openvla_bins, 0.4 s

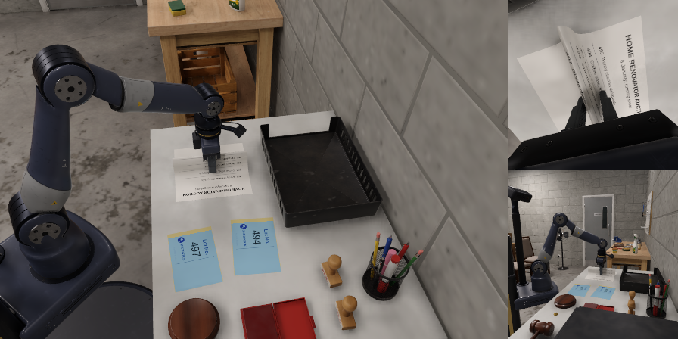R -122 -15 1185, -2 69 72, 16 71 -68, 27. Camera 872, 1 -69 -72

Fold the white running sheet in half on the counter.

129 104 103 128 128 128 21
